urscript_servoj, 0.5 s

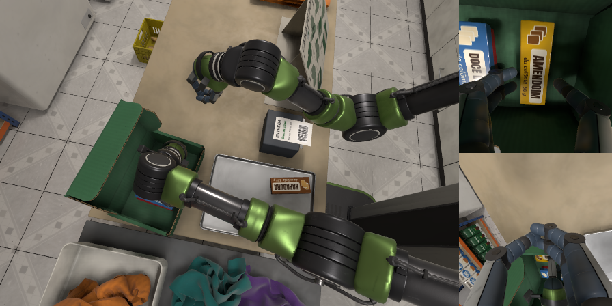R joints -12 30 96 -24 -73 -158, 723 -147 169, 29 -8 -95, -92 24 -30, 0, tips 0 -1 143, 12 2 144, -12 1 145. L joints -9 53 37 40 -81 86, 763 41 33, 14 -1 -99, -11 -99 0, 53, tips 0 35 146, 12 -35 147, -12 -35 146. Torso joints 553. Base. Camera 590 201 727, 3 -34 -94, -97 -24 5
servoj([-0.2108, 0.5266, 1.6794, -0.4109, -1.2725, -2.7507]) # right
rq_move(255) # right
set_thumb([0.000, -0.001, 0.143]) # right
set_index([0.012, 0.002, 0.144]) # right
set_middle([-0.012, 0.001, 0.145]) # right
servoj([-0.1608, 0.9209, 0.6415, 0.6975, -1.4216, 1.5051]) # left
rq_move(148) # left
set_thumb([0.000, 0.035, 0.146]) # left
set_index([0.012, -0.035, 0.147]) # left
set_middle([-0.012, -0.035, 0.146]) # left
set_torso([0.553])
set_base([0.000, 0.000, 0.0000])

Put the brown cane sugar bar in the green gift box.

set_thumb([0.000, 0.018, 0.131]) # right
set_index([0.012, -0.011, 0.138]) # right
set_middle([-0.012, -0.014, 0.137]) # right
servoj([-0.1607, 0.8702, 0.9283, 0.6886, -1.6042, 1.6567]) # left
rq_move(147) # left
set_thumb([0.000, 0.036, 0.146]) # left
set_middle([-0.012, -0.036, 0.146]) # left
set_base([0.000, 0.000, -0.0001])
